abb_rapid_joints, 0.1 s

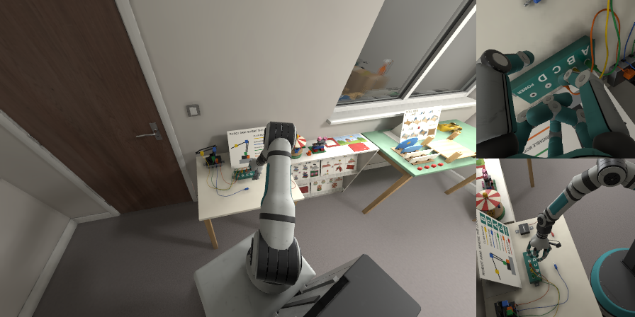R joints 39 59 89 54 27 -78, 607 -326 82, 42 14 -90, 90 -17 39, 53, tips 0 -61 146, 19 -6 147, -12 -18 91, -12 16 147, 14 5 119. Torso joints 737. Base. Camera 12 142 966, 60 -37 -71, -52 -86 0
MoveAbsJ [39.2,59.1,89.0,53.6,27.3,-78.3], vmax, fine, tool0;
g_MoveTo 52.6;
Set_thumb [0.0,-61.0,146.5];
Set_index [18.9,-6.2,146.9];
Set_middle [-12.4,-17.7,91.5];
Set_ring [-12.1,16.4,146.8];
Set_little [13.6,4.8,118.6];
Set_torso [736.7];
Set_base [0.0,0.0,0.0];

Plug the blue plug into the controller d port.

MoveAbsJ [36.6,56.5,90.9,37.0,23.7,-65.7], vmax, fine, tool0;
g_MoveTo 52.4;
Set_thumb [0.0,-61.1,146.4];
Set_index [19.4,-6.6,146.5];
Set_middle [-12.0,-16.6,93.7];
Set_ring [-11.9,16.3,146.9];
Set_little [15.9,5.6,115.2];
